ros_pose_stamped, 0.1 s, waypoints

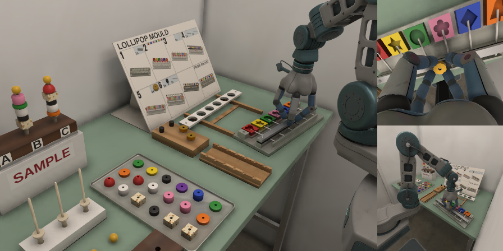R 446 -208 909, 0 0 -100, -94 -34 0, 20, tips 0 -19 157, 27 0 161, 0 20 157, -28 0 161. Base. Camera 143 758 1434, 51 -68 -52, -79 -62 4
pose: {position: {x: 0.4465, y: -0.2083, z: 0.9090}, orientation: {x: -0.819, y: 0.574, z: -0.001, w: 0.001}}
gripper: {position: 0.0200}
thumb: {thumb_x: 0.0000, thumb_y: -0.0194, thumb_z: 0.1571}
index: {index_x: 0.0273, index_y: 0.0000, index_z: 0.1610}
middle: {middle_x: 0.0000, middle_y: 0.0196, middle_z: 0.1569}
ring: {ring_x: -0.0285, ring_y: 0.0000, ring_z: 0.1613}
base: {forward: 0.0000, left: 0.0000, turn_left: 0.000}

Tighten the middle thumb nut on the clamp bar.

pose: {position: {x: 0.4457, y: -0.2095, z: 0.9090}, orientation: {x: -0.816, y: 0.578, z: -0.001, w: 0.001}}
gripper: {position: 0.0054}
thumb: {thumb_x: 0.0000, thumb_y: -0.0107, thumb_z: 0.1531}
index: {index_x: 0.0016, index_y: 0.0000, index_z: 0.1491}
middle: {middle_x: 0.0000, middle_y: 0.0065, middle_z: 0.1505}
ring: {ring_x: -0.0016, ring_y: 0.0000, ring_z: 0.1493}
base: {forward: 0.0000, left: 0.0000, turn_left: -0.001}
